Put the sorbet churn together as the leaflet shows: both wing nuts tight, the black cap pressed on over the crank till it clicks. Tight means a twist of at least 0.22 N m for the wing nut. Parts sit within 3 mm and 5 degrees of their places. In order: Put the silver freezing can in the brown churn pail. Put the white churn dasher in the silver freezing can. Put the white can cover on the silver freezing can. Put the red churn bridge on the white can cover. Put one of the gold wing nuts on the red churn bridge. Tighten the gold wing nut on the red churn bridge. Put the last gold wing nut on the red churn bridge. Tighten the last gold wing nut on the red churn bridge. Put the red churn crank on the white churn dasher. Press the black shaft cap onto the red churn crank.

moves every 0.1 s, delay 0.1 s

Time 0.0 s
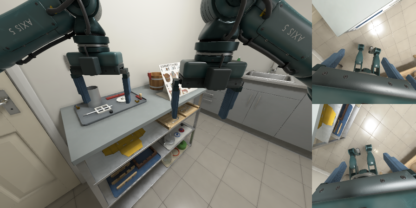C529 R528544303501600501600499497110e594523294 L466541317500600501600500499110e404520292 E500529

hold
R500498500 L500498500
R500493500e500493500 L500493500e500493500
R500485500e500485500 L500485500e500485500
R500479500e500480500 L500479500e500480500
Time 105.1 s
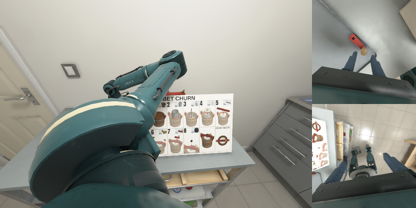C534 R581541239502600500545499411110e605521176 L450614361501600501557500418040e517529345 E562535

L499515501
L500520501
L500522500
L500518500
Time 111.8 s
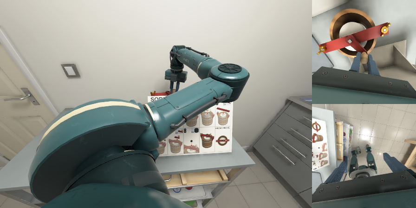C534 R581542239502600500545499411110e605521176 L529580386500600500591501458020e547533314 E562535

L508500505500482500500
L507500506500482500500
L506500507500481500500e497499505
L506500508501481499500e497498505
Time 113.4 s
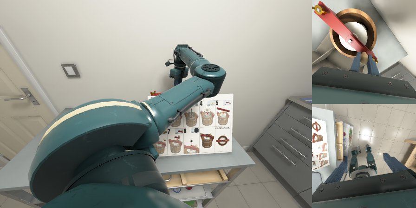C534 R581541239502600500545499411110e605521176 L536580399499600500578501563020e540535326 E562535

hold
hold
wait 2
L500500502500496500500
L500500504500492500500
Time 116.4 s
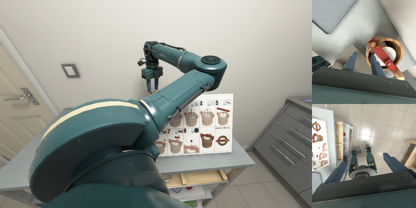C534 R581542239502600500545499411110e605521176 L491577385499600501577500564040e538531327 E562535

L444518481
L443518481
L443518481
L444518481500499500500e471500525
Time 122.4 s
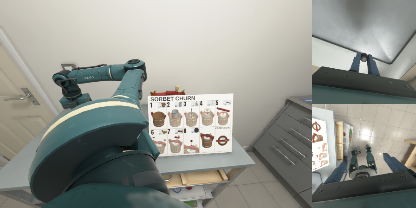C534 R581541239502600500545499411110e605521176 L412597357499600502599501514021e489537356 E562535

L553480519499530499500
L553482519500530499500
L553484519500530499500
L553485519500530500500
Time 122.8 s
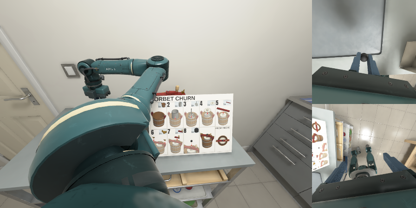C534 R581541239502600500545499411110e605521176 L432590365500600502597501474021e506534351 E562535

L553486519500530500500e538491477
L552487519500530500500e534490476
L552488519500531499500
L553489519500531499500
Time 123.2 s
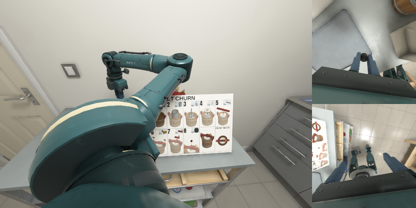C534 R581541239502600500545499411110e605521176 L455584373500600501575501433021e523531341 E562535

L553490518500530500500
L553490519500530500500
L554489521500530499500
L554490520500529499500
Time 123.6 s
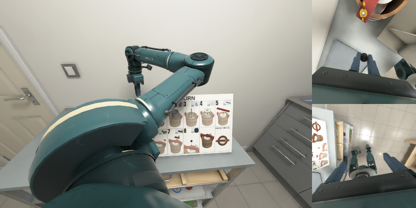C534 R581542239502600500545499411110e605521176 L482578382501600501530500405021e536529329 E562535

L555492519500528500500
L555494519500527500500
L554496519500527499500e505498492
L551500518501524499500e503498495
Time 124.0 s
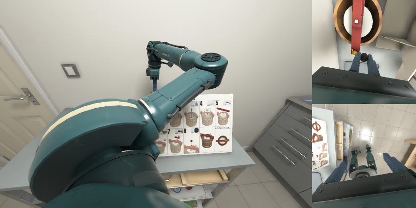C534 R581542239502600500545499411110e605521176 L506575390501600500488500401021e540528324 E562535

L545504516501520499500e501501499
L532508511500515499500
L519509507500510499500
L509506503501505500500
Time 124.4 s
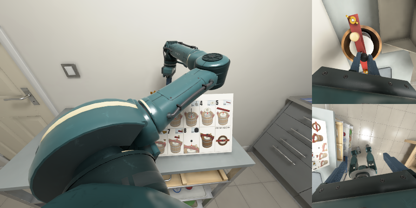C534 R581541239502600500545499411110e605521176 L523577396501600499460500408021e540529324 E562535

hold
L500500500500500500500
hold
hold
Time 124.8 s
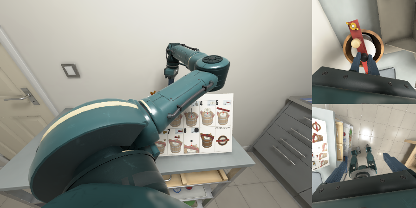C534 R581541239502600500545499411110e605521176 L524578397501600500458500409021e540530324 E562535

L494501502
L489502504
L490503504
L495503502
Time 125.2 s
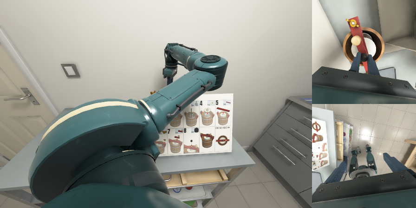C534 R581541239502600500545499411110e605521176 L522578398501600500458500409021e539530325 E562535

L498504500
L499506500
L500509500
L500511501
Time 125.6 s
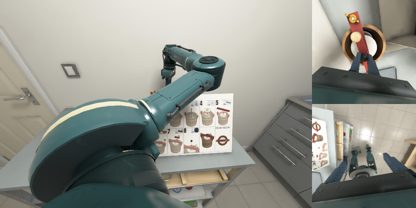C534 R581541239502600500545499411110e605521176 L521581398501600500458500409021e539531326 E562535

L500509500
L499508500
L499508500
L499509500
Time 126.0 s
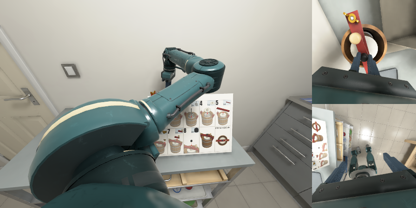C534 R581541239502600500545499411110e605521177 L521583398502600500458501409021e540533326 E562535

L499509500
L499509500499500500500
L498505501
L498501501
L499496500
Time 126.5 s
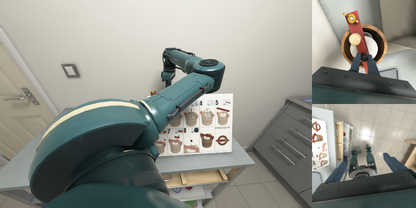C534 R581541239502600500545499411110e605521177 L521583398502600500458501409021e539532326 E562535

L499492500
L499492500
hold
L499498500
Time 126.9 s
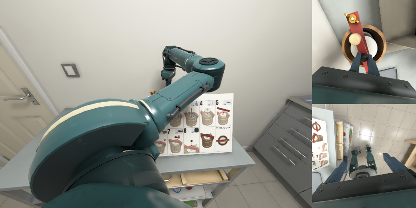C534 R581541239502600500545499411110e605521176 L521581398502600500458500409021e539531326 E562535

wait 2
L499500500
L499502500
L499504500
L499504500500500501521
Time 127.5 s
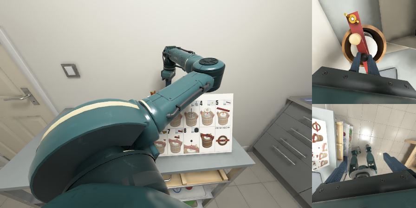C534 R581541239502600500545499411110e605521176 L521582398502600500458501409021e539532326 E562535

hold
L499501500500500500500
hold
hold
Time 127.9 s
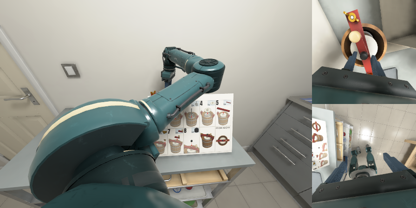C534 R581541239502600500545499411110e605521176 L520582398502600500458501409042e539532326 E562535

hold
L501498500
L501489500
L500477499500500500540e497485499
L500463492500500500540
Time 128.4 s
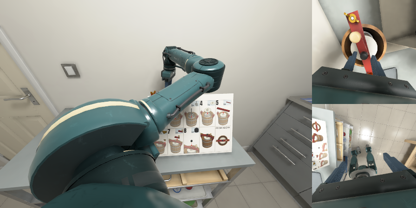C534 R581541239502600500545499411110e605521176 L521579398502600500458500409042e539529325 E562535

L501455483500500500540
L502458475500500500540
L502466471500500500540
L502480475500500500537
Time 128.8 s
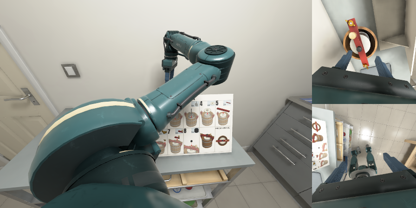C534 R581542239502600500545499411110e605521176 L521562390502600500458501409077e541521317 E562535

L501492482
L501498491
hold
hold
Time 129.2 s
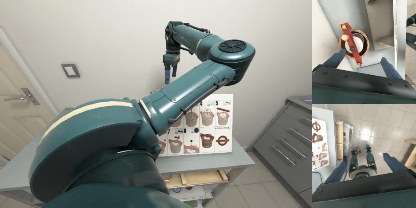C534 R581542239502600500545499411110e605521176 L522558383502600500458501409110e543520313 E562535

hold
hold
hold
hold
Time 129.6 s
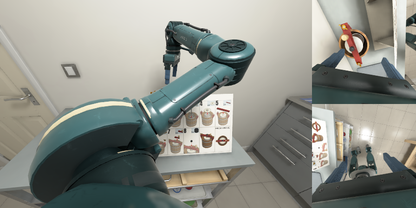C534 R581542239502600500545499411110e605521176 L522558383502600500458501409110e543520313 E562535

hold
hold
hold
hold
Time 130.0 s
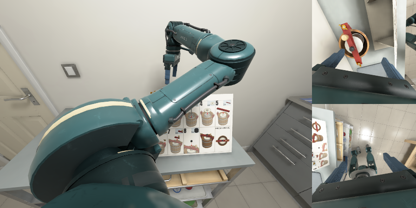C534 R581542239502600500545499411110e605521176 L522558383502600500458501409110e543520313 E562535

done
